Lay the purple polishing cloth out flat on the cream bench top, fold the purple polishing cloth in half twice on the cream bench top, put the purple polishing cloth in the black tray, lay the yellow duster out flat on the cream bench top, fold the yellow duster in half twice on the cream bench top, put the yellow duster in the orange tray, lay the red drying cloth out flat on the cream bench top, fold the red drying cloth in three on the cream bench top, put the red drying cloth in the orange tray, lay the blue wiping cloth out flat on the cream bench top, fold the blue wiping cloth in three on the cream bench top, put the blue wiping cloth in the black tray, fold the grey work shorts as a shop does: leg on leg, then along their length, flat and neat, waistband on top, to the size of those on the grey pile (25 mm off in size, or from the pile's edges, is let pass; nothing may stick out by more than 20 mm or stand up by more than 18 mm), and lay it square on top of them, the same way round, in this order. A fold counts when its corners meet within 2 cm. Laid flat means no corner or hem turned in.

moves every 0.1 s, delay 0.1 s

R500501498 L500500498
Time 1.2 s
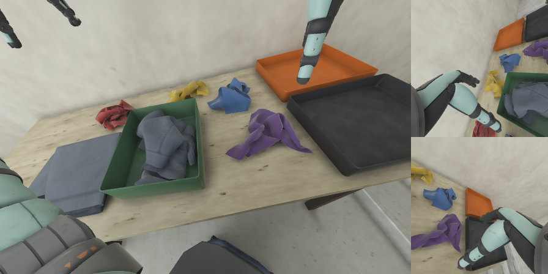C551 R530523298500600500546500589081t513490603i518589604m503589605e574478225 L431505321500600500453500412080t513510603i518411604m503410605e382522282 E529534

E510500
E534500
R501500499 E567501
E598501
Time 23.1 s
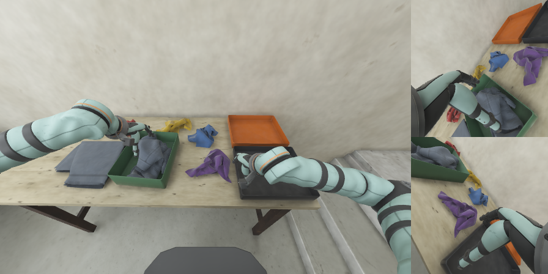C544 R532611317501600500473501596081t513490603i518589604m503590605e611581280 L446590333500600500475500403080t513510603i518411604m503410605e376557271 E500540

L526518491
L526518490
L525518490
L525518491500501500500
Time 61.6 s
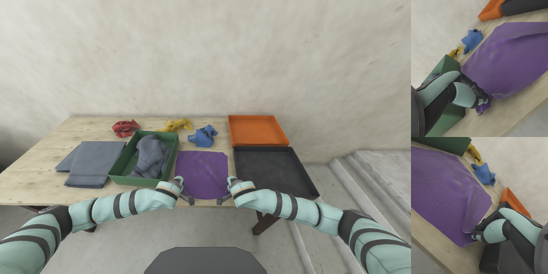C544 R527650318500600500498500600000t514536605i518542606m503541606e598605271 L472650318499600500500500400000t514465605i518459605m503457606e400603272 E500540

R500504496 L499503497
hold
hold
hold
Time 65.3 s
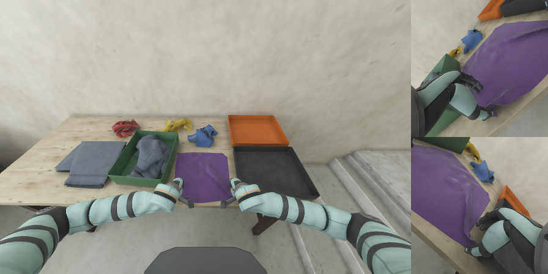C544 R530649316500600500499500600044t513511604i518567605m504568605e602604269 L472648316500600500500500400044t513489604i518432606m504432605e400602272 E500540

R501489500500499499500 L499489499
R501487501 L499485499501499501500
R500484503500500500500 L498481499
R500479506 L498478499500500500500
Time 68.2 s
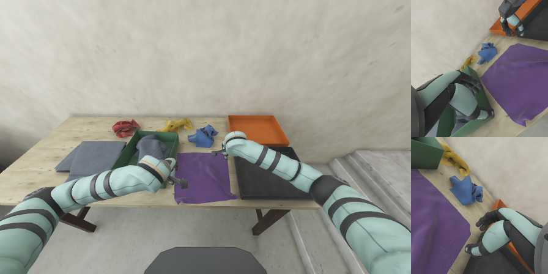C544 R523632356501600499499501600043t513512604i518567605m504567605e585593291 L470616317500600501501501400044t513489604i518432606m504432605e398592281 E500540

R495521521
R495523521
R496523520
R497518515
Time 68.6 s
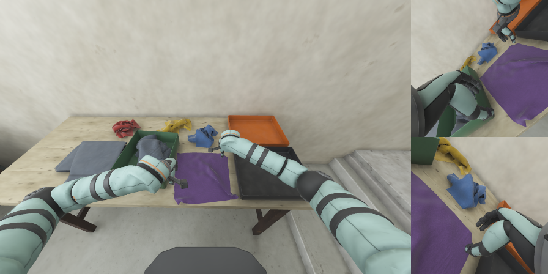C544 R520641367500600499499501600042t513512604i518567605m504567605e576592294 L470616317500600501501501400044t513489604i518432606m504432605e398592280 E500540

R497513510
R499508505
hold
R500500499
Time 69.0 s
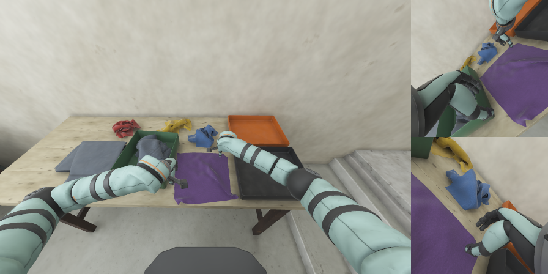C544 R519647372500600499499501600043t513512604i518567605m504567605e571592295 L470616317500600501501501400044t513489604i518432606m504432605e398592280 E500540

hold
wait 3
R500499499
hold
hold
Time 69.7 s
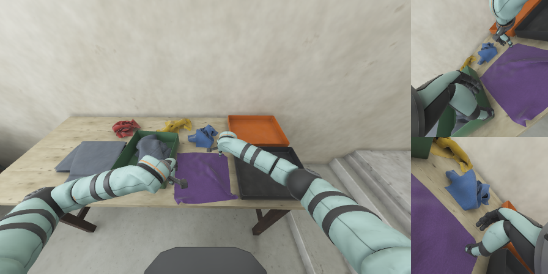C544 R519646372500600499499501600043t513512604i518567605m504567605e571592295 L470616317500600501501501400044t513489604i518432606m504432605e398592280 E500540

hold
R500505500e500498502
R501509500
R501510500
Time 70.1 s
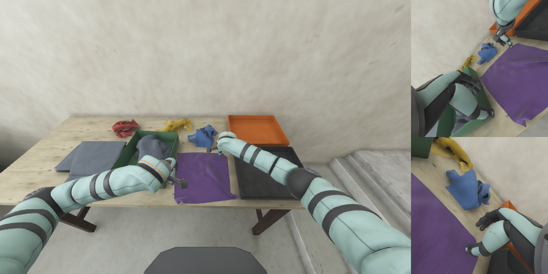C544 R519647372500600500499500600043t513512604i518567605m504567605e571592296 L470615317500600501501501400044t513489604i518432606m504432605e398592280 E500540

R501510500
R501510500
R501509500
R500506499
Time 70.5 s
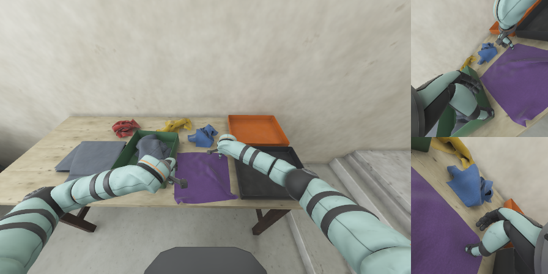C544 R519651372500600499499501600043t513512604i518567605m504567605e570593295 L470615317500600501501501400044t513489604i518432606m504432605e398592281 E500540

hold
hold
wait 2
R500502499
R500503499
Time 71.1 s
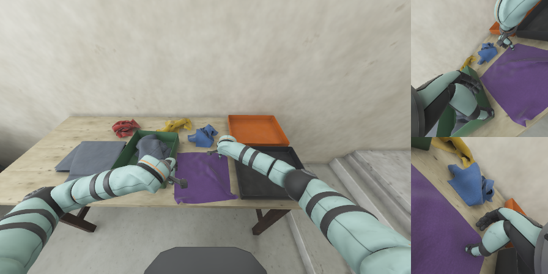C544 R519652372500600500499500600043t513512604i518567605m504567605e569593295 L470615317500600501501501400044t513489604i518432606m504432605e398592281 E500540

R500503499
R500503499
hold
R501503500
hold
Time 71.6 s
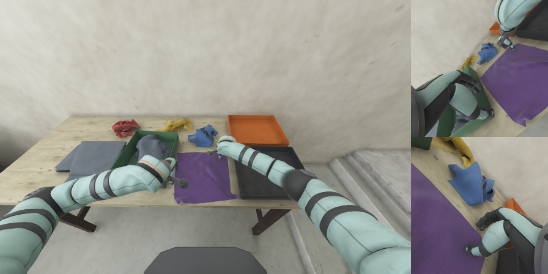C544 R519653372500600499499501600042t513512604i518567605m504567605e569593295 L470615317500600501501501400044t513489604i518432606m504432605e398592281 E500540

hold
Rt500503500i500497500m500497500
Rt500505500i500495500m500495500
hold
Rt500505500i500495500m500495500
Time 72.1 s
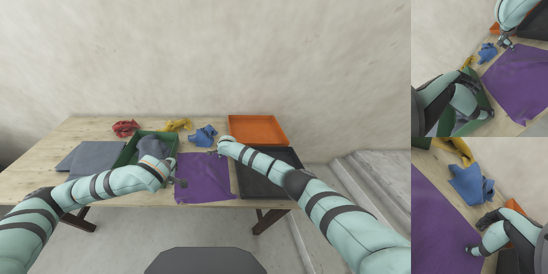C544 R519653372500600499499501600040t513512604i518564605m504564605e569593295 L470615317500600501501501400044t513489604i518432606m504432605e398592281 E500540

Rt500505500i500495500m500495500
Ri500495500m500495500
Rt500505500i500495500m500495500
Rt500505500i500495500m500495500
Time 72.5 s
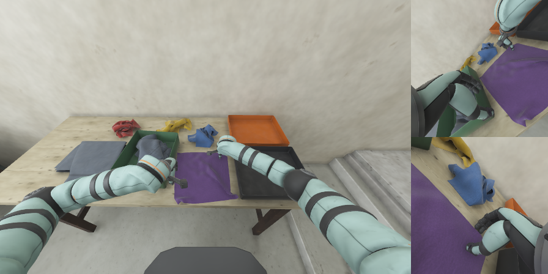C544 R519653372500600499499501600031t512514605i518558605m504558605e569593295 L470615317500600501501501400044t513489604i518432606m504432605e398592281 E500540

Rt500506500i500495500m500495500
Rt500506500i500495500m500495500
Rt500507500i500495500m500495500
Rt500507500i500495500m500495500
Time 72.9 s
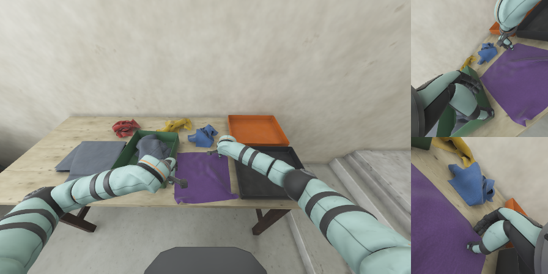C544 R519653372500600499499501600022t512517605i518552605m504552605e569593296 L470615317500600501501501400044t513489604i518432606m504432605e398592281 E500540

Rt501508500i500495500m500495500
R501503499t501508500i500495500m500495500
Rt501508499i500494500m500495500
Rt500509499i500494499m500495499
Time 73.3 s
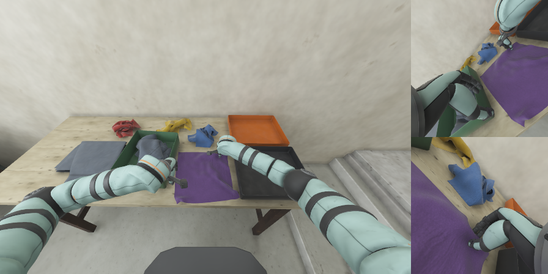C544 R519653372500600499499501600011t512523605i518547606m504546606e569593296 L470615317500600501501501400044t513489604i518432606m504432605e398592281 E500540

Rt500508499i500493498m500494499
Rm500495500
Rt501503499i499500500m499500500
Rt502519493i498490495m500495496
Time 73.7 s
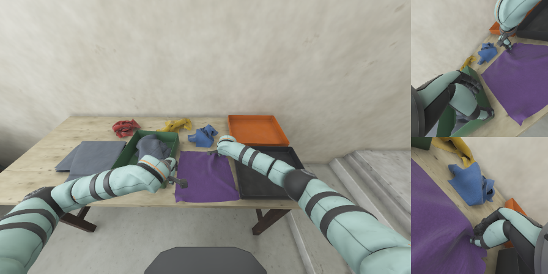C544 R519653372500600499499501600000t512529605i519541605m504541606e569593295 L470615317500600501501501400044t513489604i518432606m504432605e398592281 E500540

R500502499t504533483i497479489m501489493
R500499499t507542474i496473483m502485491
R500495499t507541474
R500491499
R501501499t507540473i496475483m502485491
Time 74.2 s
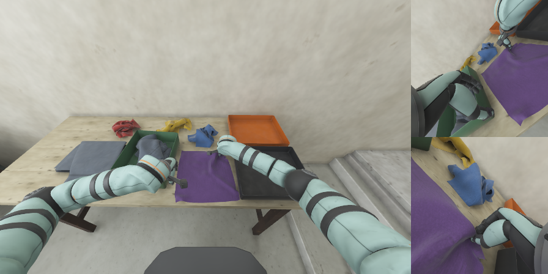C544 R520652372500600499499501600000t512532604i518538604m503540605e570593295 L470615317500600501501501400044t513489604i518432606m504432605e398592280 E500540

hold
R501500500
Rt507540473
R500499500m502485491
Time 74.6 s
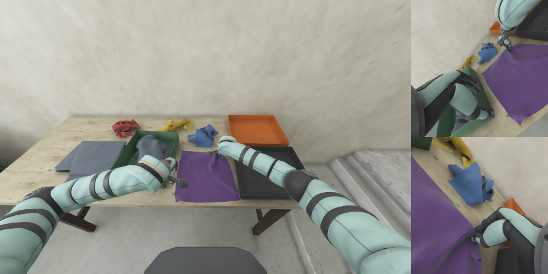C544 R520652372500600499499501600000t513533604i518538604m503539605e570594295 L470615317500600501501501400044t513489604i518432606m504432605e398592281 E500540

Rt507540473
R500500500i495474482
Rt506541473m502485490
hold
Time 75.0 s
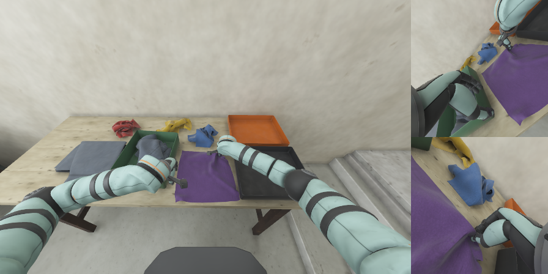C544 R519652372500600499499501600000t513532604i518538604m503539605e569593295 L470615317500600501501501400044t513489604i518432606m504432605e398592281 E500540

R500501499
hold
hold
R500500500
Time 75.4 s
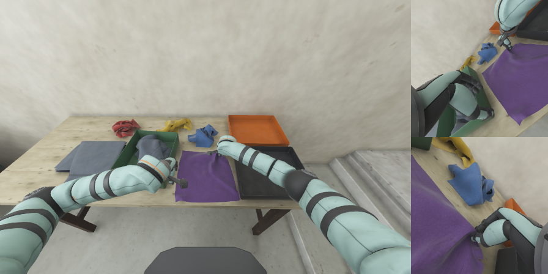C544 R520652372500600499499501600000t513533605i518538604m503539605e569593295 L470615317500600501501501400044t513489604i518432606m504432605e398592281 E500540

hold
R501500500
hold
hold
hold
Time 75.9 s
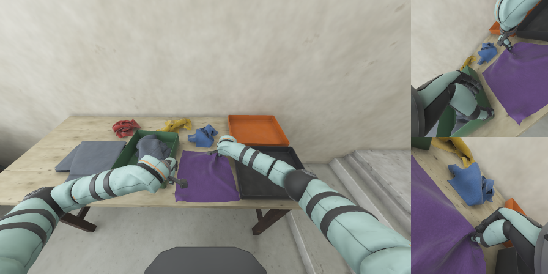C544 R520652372500600499499501600000t513533605i518538604m503539605e569594295 L470615317500600501501501400044t513489604i518432606m504432605e398592281 E500540

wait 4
R500501499t505537478i496477485m502487492
Rt503530485i497482490m501490494
Rt502526489i497485492m501491496
Rt502523491i498487493m501492496
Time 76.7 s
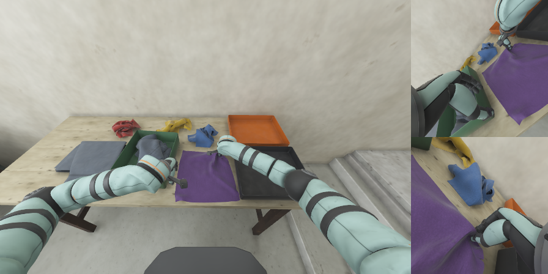C544 R520652372500600499499501600000t513532605i518539604m504539605e569593295 L470615317500600501501501400044t513489604i518432606m504432605e398592281 E500540

Rt501521492i498488494m500493496
Rt501519493i498489495
Rt501518493m501494497
Rt501516494i498489495m502495497
hold
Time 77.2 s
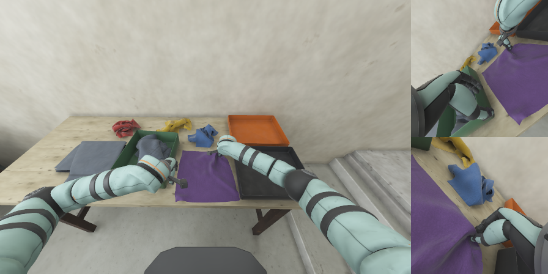C544 R520652372500600499499501600000t513532605i518540605m502538606e569593295 L470615317500600501501501400044t513489604i518432606m504432605e398592281 E500540

Rt501516494i498491496
R500500499
R501499499t500516494i496493497m500495497
R501498500
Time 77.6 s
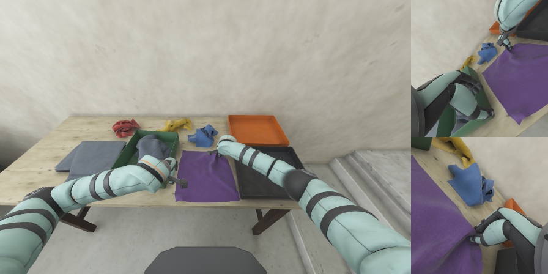C544 R519652372500600499499501600000t514531606i521538604m504539606e569593295 L470615317500600501501501400044t513489604i518432606m504432605e398592281 E500540

R501496500
R502494500
R502495500t501516495
R502496501
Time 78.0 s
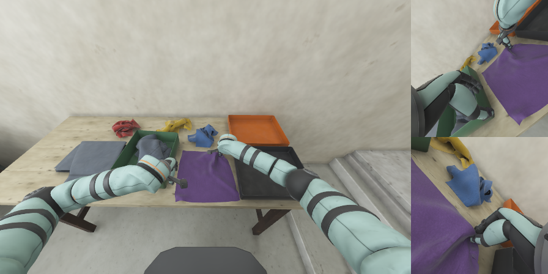C544 R520650372500600499499501600000t513531605i519539605m503538605e571593295 L470615317500600501501501400044t513489604i518432606m504432605e398592280 E500540

R503495502
R504495502
R504496502
R503497501
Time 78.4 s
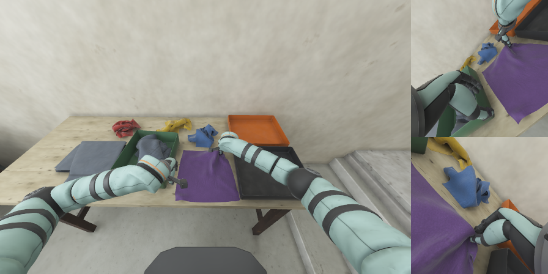C544 R521648373500600500499500600000t513531606i519539605m503539605e571592296 L470615317500600501501501400044t513489604i518432606m504432605e398592280 E500540

R502498500
R501499500
hold
hold
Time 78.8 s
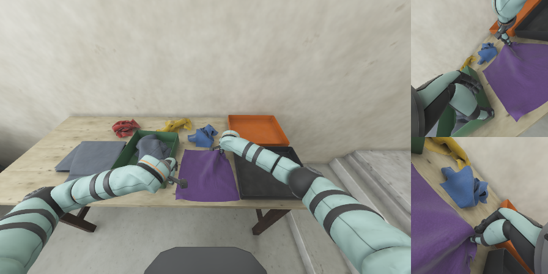C544 R522647374500600500499500600000t513531606i519539605m503539605e572591296 L470615317500600501501501400044t513489604i518432606m504432605e398592281 E500540

L500501500
L501505504t500506500i500494500m500494500
R501501500 L502510509t500511500i500489500m500489500
R500502500 L503515515t500516500i500484500m500484500
R500502500 L503519520t500516499i500487499m500484500
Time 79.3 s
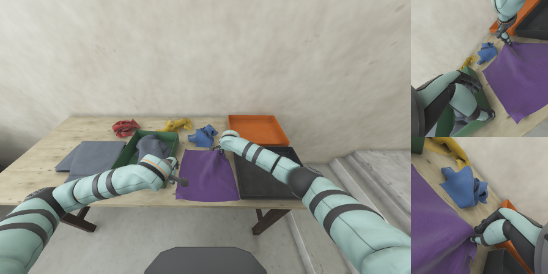C544 R522647374500600500499500600000t513531606i519539605m503539605e572591296 L470617319500600501501501400055t513494605i518427606m504427606e399593280 E500540

R500503500 L503521522i500490498
R500503500 L503521523
R500502500 L502522523
R500502500 L501522523
